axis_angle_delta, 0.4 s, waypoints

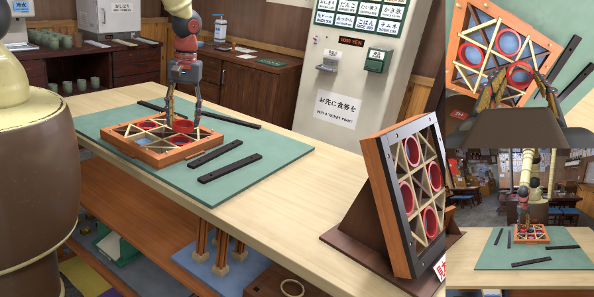R 506 -130 101, 1 0 -100, 51 -86 1, 67. Base. Camera -249 -889 507, 71 56 -42, 65 -76 8

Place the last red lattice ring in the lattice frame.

position: -8.3 4.9 0.0; rotation: 0.47 0.58 -0.66 0.7; gripper: 5.9
